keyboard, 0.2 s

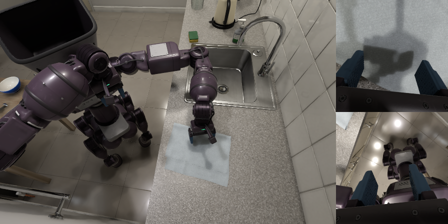R -234 507 399, 1 100 -3, -83 -1 -56, 57. L 114 796 357, 5 96 -27, -99 1 -14, 91. Camera 1749, -5 84 54, 100 6 0

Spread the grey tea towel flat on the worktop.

R> d24 f31 s17 k3 e3 l1 x21 L> d7 r3 s18 k1 q2 x40
